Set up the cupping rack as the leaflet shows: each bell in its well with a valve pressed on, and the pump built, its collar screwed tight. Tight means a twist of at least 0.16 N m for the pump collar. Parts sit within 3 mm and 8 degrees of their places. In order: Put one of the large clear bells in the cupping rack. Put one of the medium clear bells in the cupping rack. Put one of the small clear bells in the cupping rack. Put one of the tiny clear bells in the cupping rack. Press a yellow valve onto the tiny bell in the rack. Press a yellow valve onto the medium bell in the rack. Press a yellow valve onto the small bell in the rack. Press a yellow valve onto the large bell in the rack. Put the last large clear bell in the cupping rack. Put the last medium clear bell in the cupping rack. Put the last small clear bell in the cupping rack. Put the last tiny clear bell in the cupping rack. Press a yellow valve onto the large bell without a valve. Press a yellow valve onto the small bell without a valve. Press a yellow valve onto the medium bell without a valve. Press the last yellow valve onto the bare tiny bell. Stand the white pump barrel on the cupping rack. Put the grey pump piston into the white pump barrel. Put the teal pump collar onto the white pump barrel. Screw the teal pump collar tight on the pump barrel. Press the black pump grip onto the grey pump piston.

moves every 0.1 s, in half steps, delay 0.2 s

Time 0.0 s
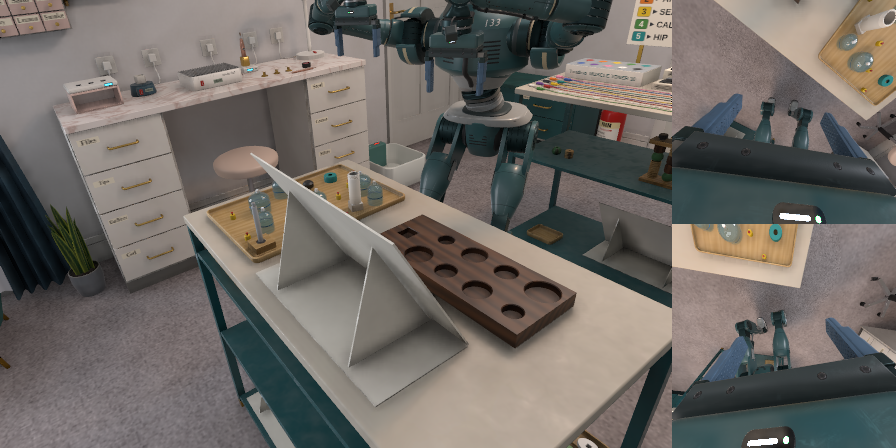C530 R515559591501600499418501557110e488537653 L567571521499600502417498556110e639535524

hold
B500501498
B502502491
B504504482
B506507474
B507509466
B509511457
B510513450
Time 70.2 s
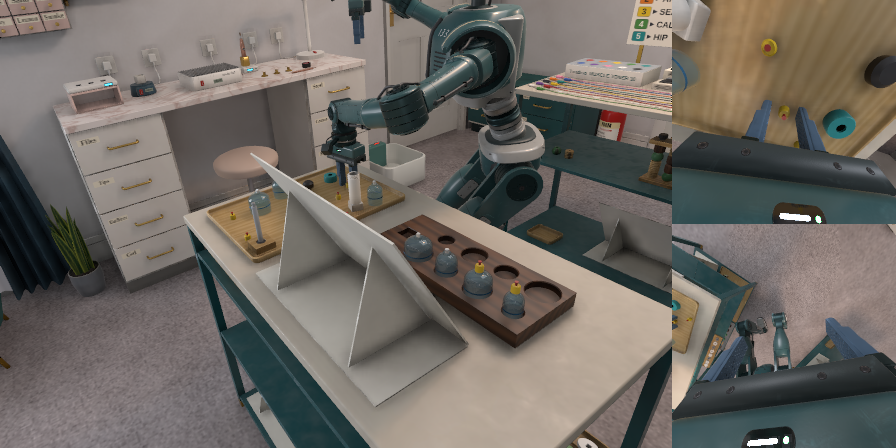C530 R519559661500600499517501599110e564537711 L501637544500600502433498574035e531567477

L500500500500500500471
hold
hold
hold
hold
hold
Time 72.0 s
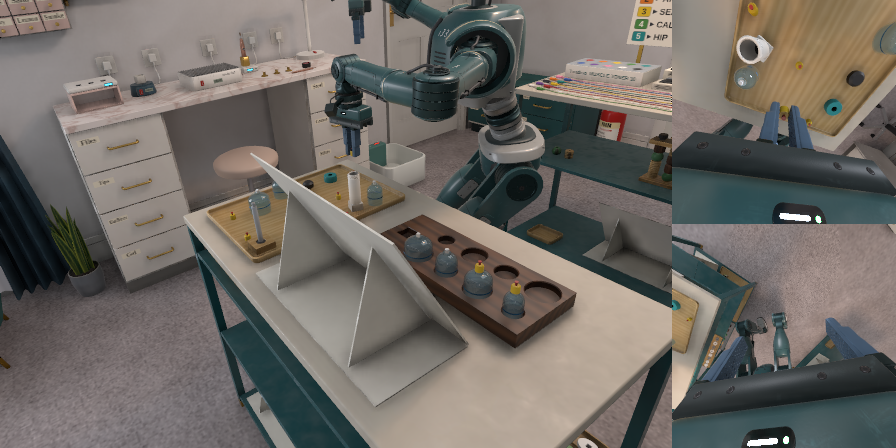C530 R519559661500600499517501599110e564537711 L507606526499600502428498570014e550558464

L537498404500480500500
L537506401499482499500
L535504400499482499500e597508487
Re497504500 L534498404499482499500e588512495
L534494404500482500500
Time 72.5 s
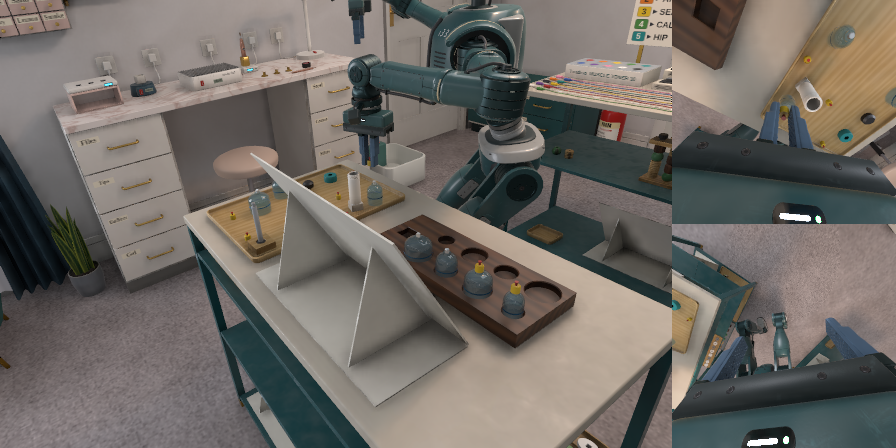C530 R519559661500600499517501599110e564537711 L518605497499600503416498554014e578558456

L537494404500482500500
L538498403499480499500
L535502405499480499500e560506510
L535504405499482499500e553508511
L535502402499484501500e543504512
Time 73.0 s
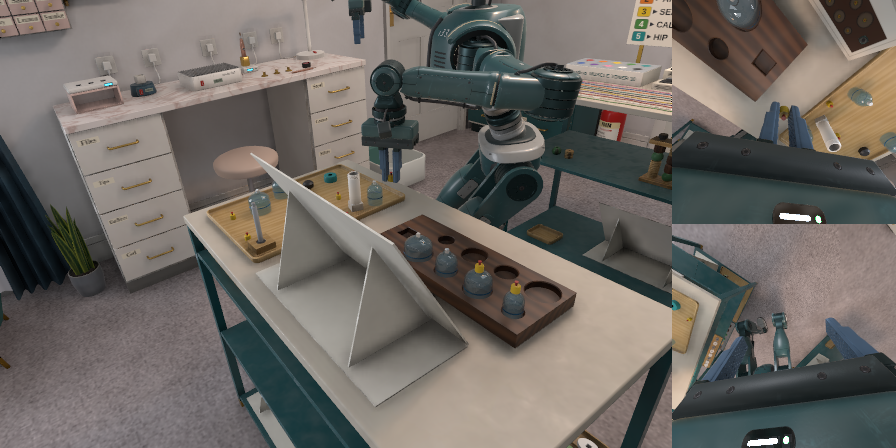C530 R519559661500600499517501599110e563538711 L528604471499600503408498538014e599560458

L534502401499484501500e534502510
Re504494502 L535504402499484499500e527502508
L541504403499484499500e524502508
L544504406499486501500e524498508
L541506408499486501500e513502505
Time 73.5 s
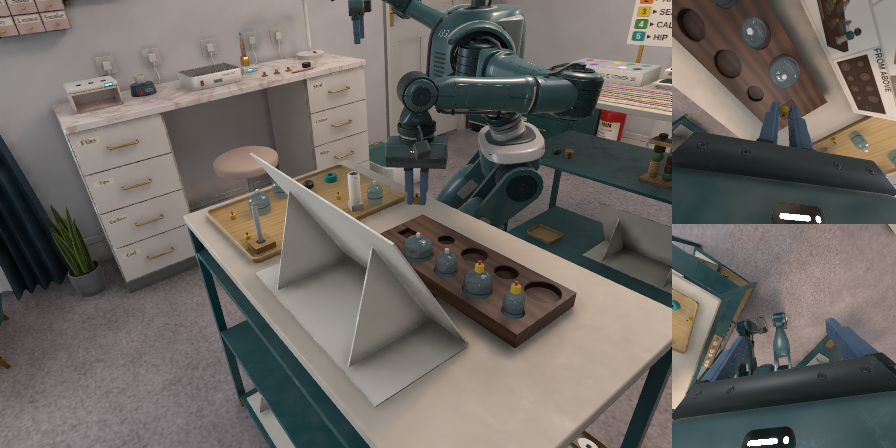C530 R519559661500600499517501599110e564537711 L536605446499600503403498525014e608561461

L532510416499488499500
L519524444
L507534472
L502524490
hold
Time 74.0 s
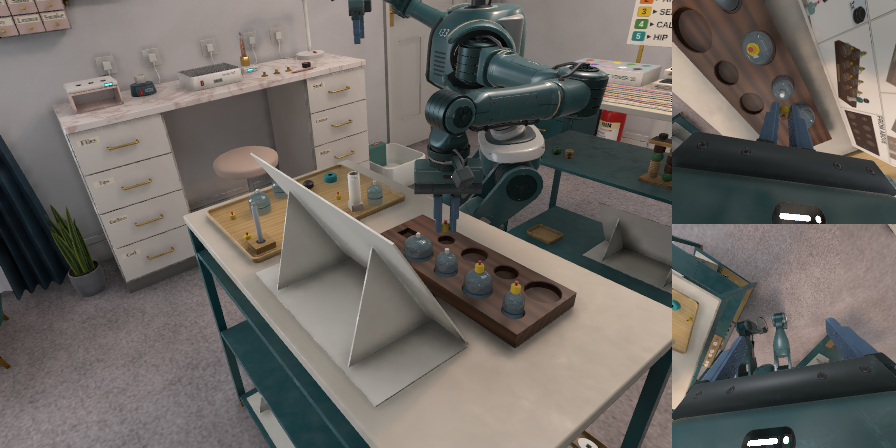C530 R519559661500600499517501599110e564537712 L544610428498600502402498518014e610561461

hold
L499500501
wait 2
L501504499
L503510497
L501518499
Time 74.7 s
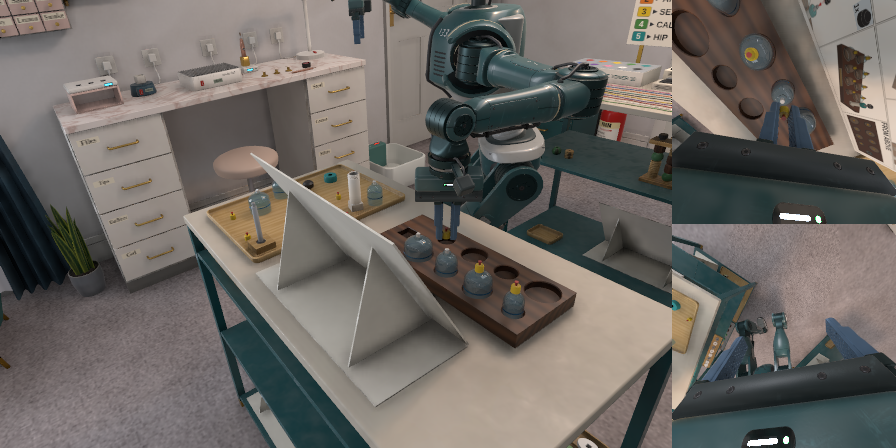C530 R519559661500600499517501599110e564537711 L544612428498600502402498518014e610561461

L500524500
L500526500
L500522500
L500512500
hold
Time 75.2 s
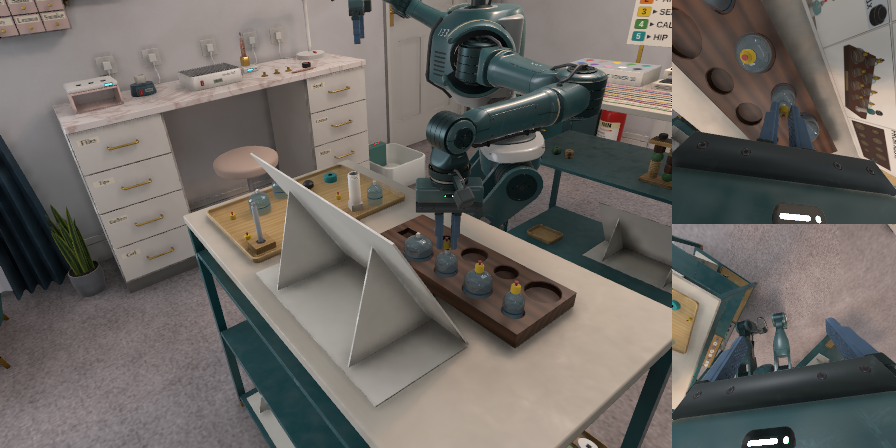C530 R519559661500600499517501599110e564537711 L544617428498600502402498518014e610562461

hold
L499510501e501512501
L499516501e501512501
L499522501
L500526500
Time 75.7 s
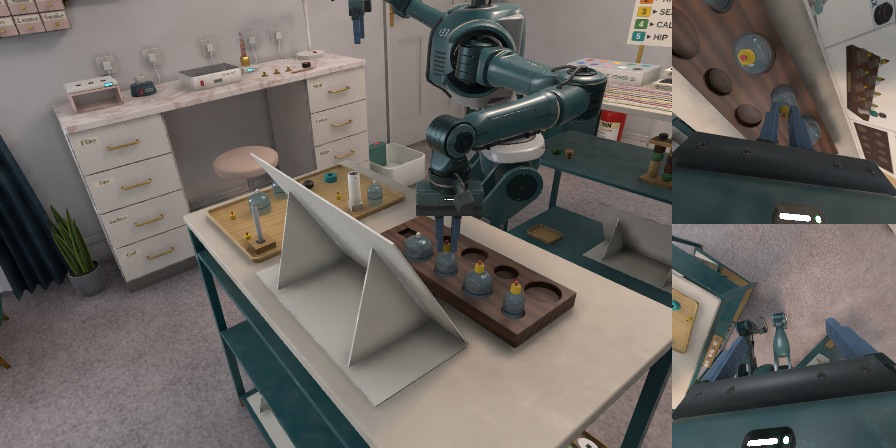C530 R519559661500600499517501599110e564537711 L544618428498600501402498518014e610563461

L500520500
hold
L500512500
L499506499
hold
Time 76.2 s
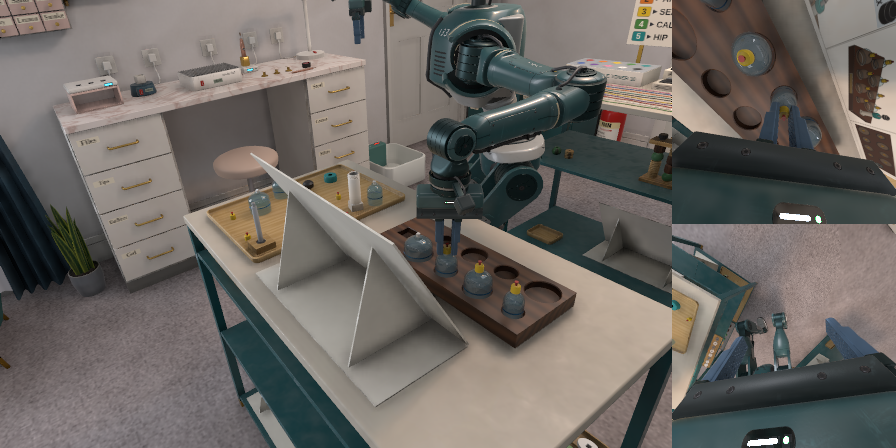C530 R519559661500600499517501599110e564537712 L544620428498600501402498518014e610563461

hold
hold
L500504500500500500521
hold
hold
hold
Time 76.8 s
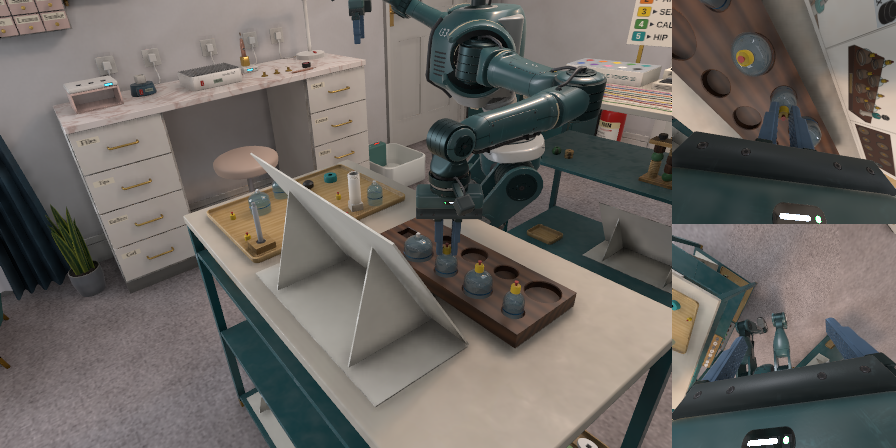C530 R519559661500600499517501599110e564537711 L544620428498600502402498518025e610563461

hold
hold
L500498500
L500496500
L499478501
L498450504
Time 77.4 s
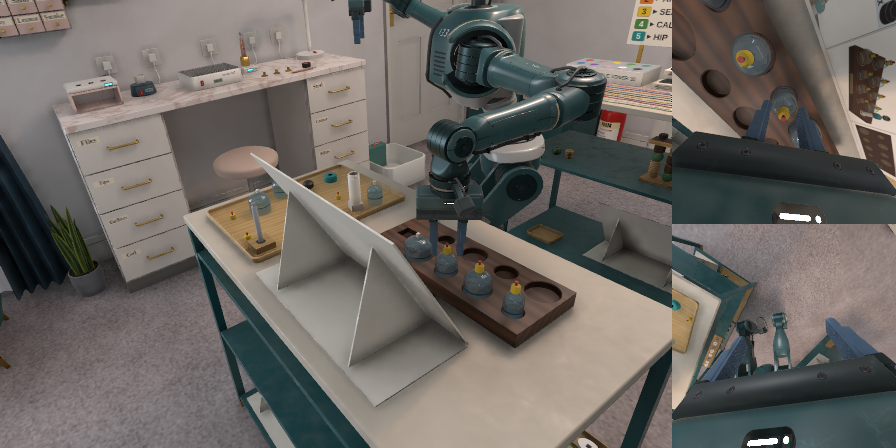C530 R519559661500600499517501599110e564537711 L544619428498600502402498518035e610563461

L489432518e500494500
L476430541
L462442565
L455466584500502500500
L452486596e480502494
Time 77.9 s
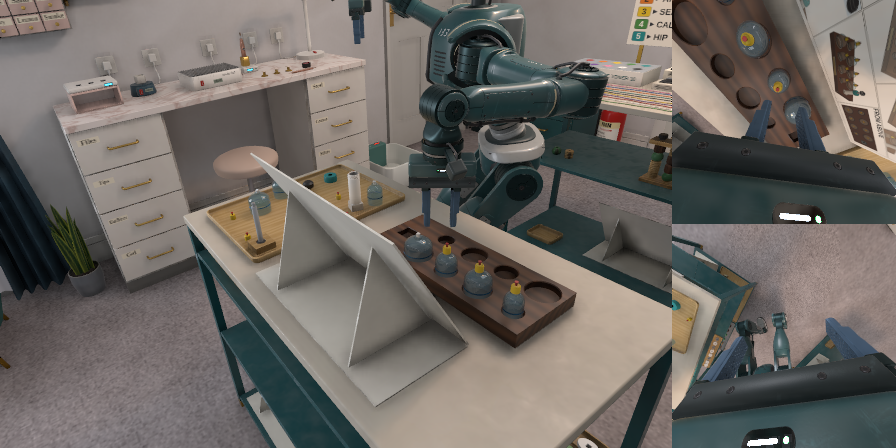C530 R519559661500600499517501599110e564537712 L539604436498600501402498518035e609560461

L452498596e473506492
L452504596501502499500e462500488
L452508596503504500500e458498490
L452510593e452500489
L452506590500502500500
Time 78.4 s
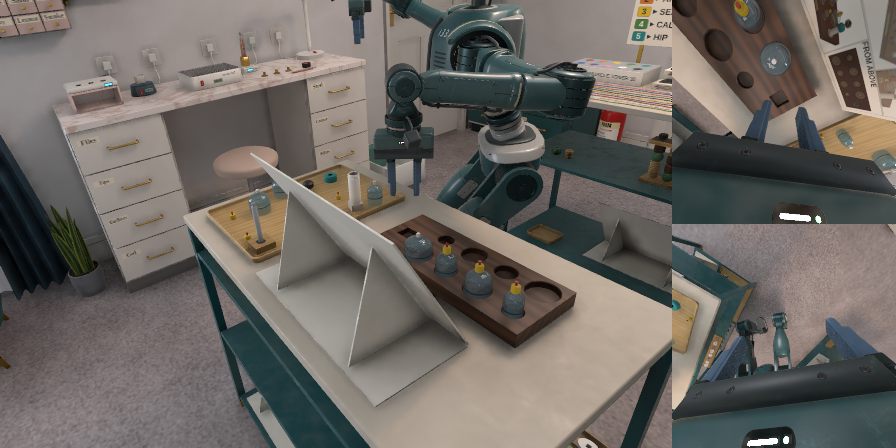C530 R519559661500600499517501599110e564537711 L526603462498600502402498520035e600560458

L452504590500504500500
L451500591
L451498591501502501500
L448498591
L449500593500502500500
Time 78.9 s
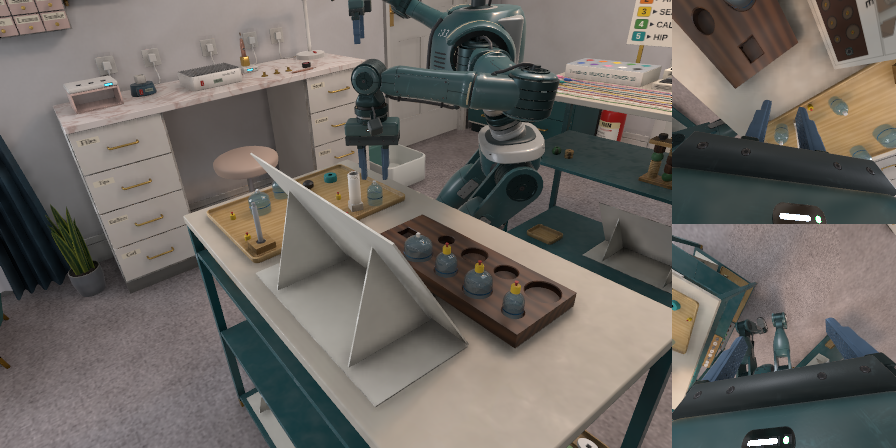C530 R519559661500600499517501599110e564537711 L511603490498600501403498522035e581559456

L452502593500504500500
L452504593
L448504591501502501500
Re501500501 L450516587e411494536
L460540580
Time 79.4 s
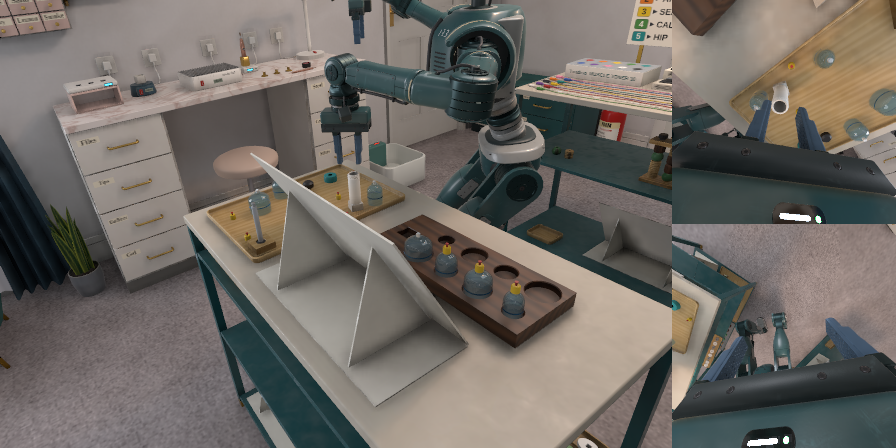C530 R519559661500600499517501599110e564537711 L499604513498600501403498524035e555558462

L472564561500502500500
L486586535
L495590513
L500580503
L500556500501500501500
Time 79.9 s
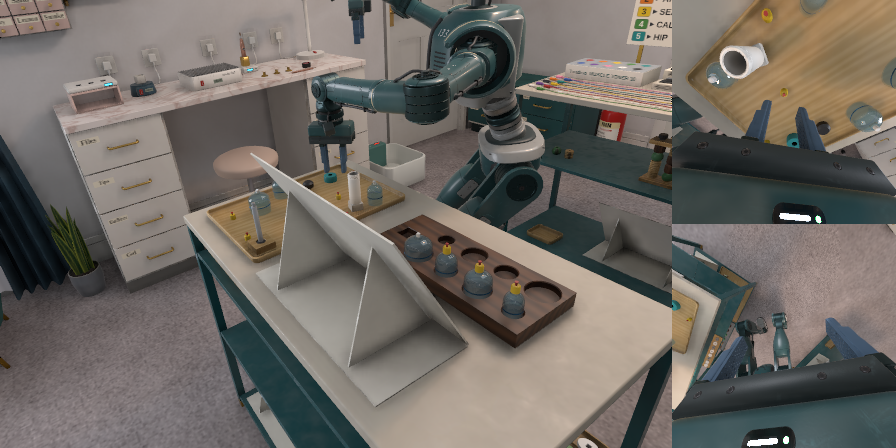C530 R519559661500600499517501599110e564537711 L492622527499600501403499525035e541561469

L500524497
L500504497
hold
hold
L501518501
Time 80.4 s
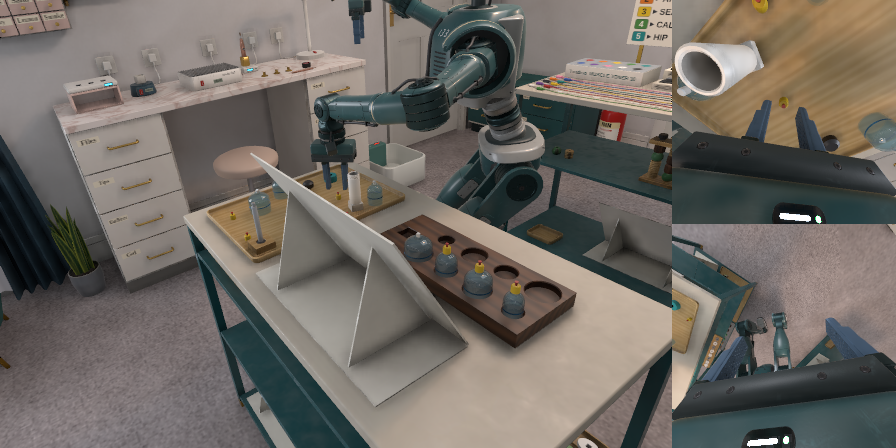C530 R519559661500600499517501599110e564537711 L492629527498600502403498525035e541563469

L503534503
L501536501
L500528500
L500516500
L500504500
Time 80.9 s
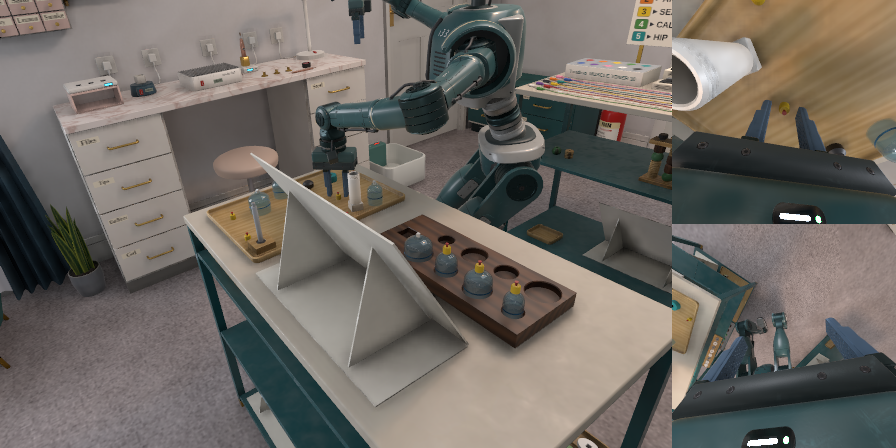C530 R519559661500600499517501599110e564537711 L493636527498600502403498525035e540565470

hold
hold
L500500500500500500471
hold
hold
hold
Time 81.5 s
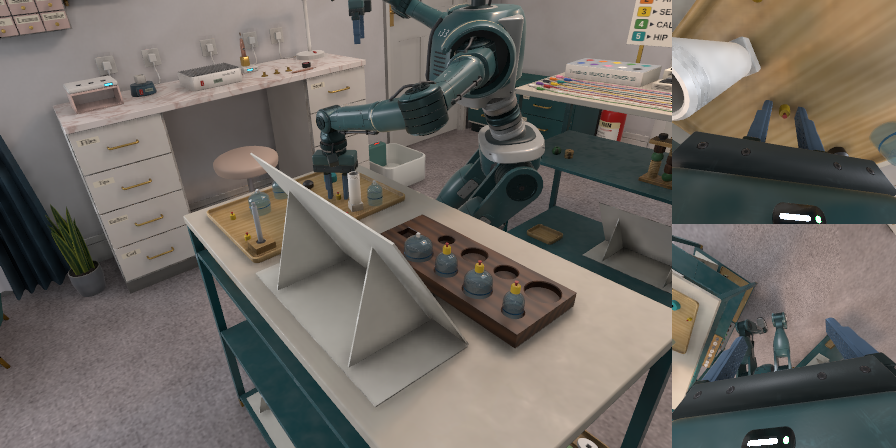C530 R519559661500600499517501599110e564537711 L493637527498600502403498525024e540566470

hold
hold
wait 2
L499470501
L499438501
L500414500e506472495
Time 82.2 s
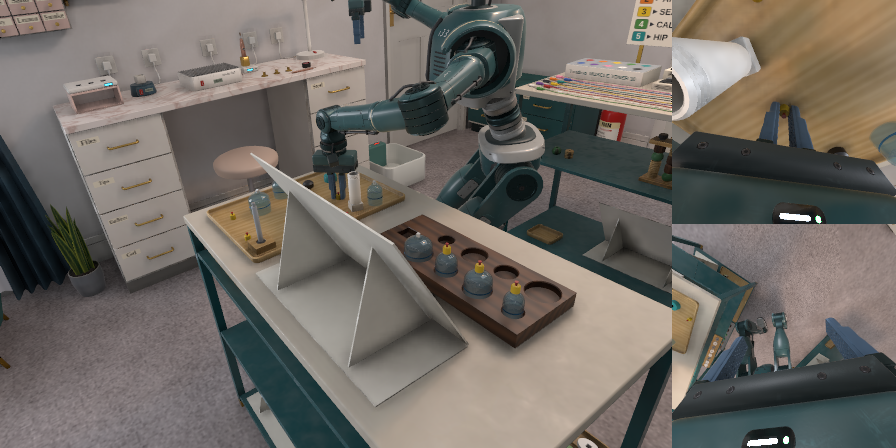C530 R518559661500600499517501599110e564537711 L493634527498600502403498525014e540565470

L503404497e507468493
L506402486
L513408472
L523424449
L534442431500502500500
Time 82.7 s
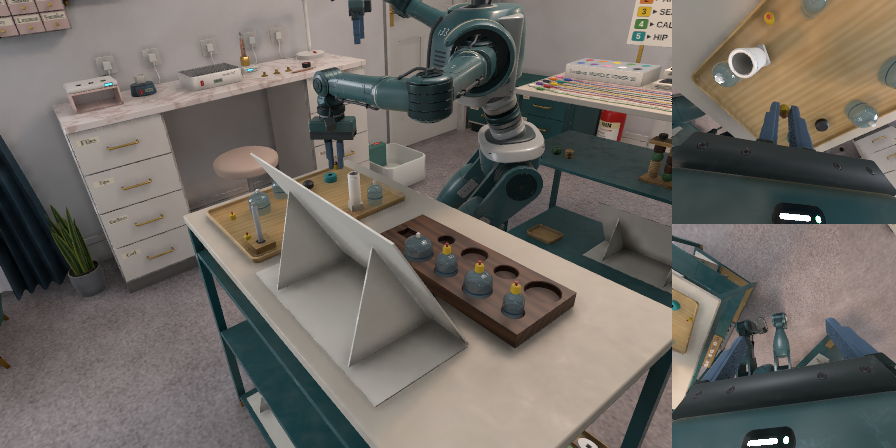C530 R519559661500600499517501599110e564537712 L494609524498600502403497525014e544558467

L543466417500506500500
L545488410499506499500
L544502408500506497500
L542506407499506499500e587510482
L545506407500506500500e585512487
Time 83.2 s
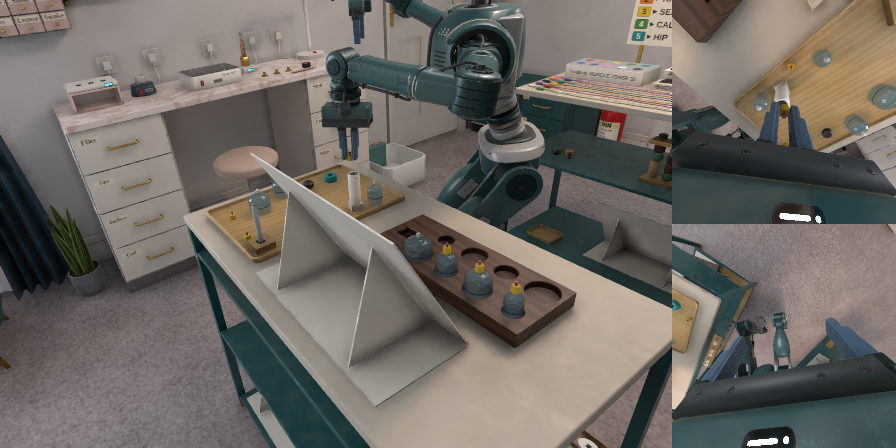C530 R519559661500600499517501599110e564537712 L505601502498600502405498530014e567557458

L545506410500506500500e585510492
Re499500501 L544506408499506499500e577508498
L544506408499506499500
L542504410500506500500
L544506408
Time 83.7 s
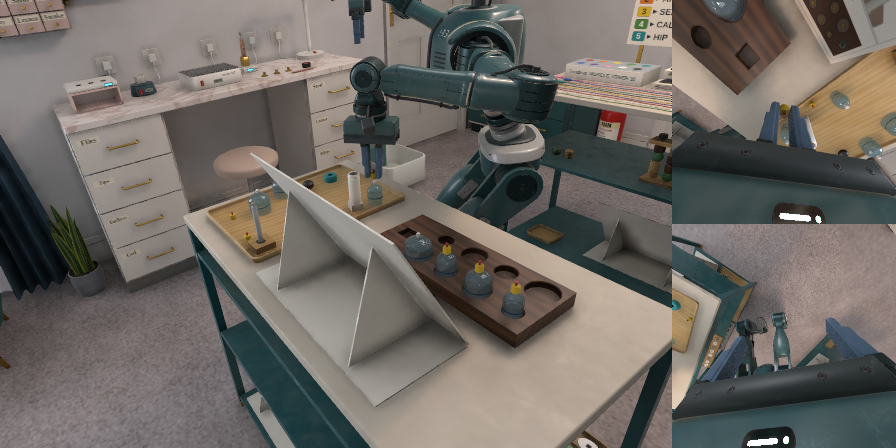C530 R519559661500600499517501599110e563537711 L519603474499600503407498536014e589560457

L542506410497504500500
L542504407497506500500e544504509
L542504410500506500500e535508509
L542510418500504500500e532506508
L528524447e518500505
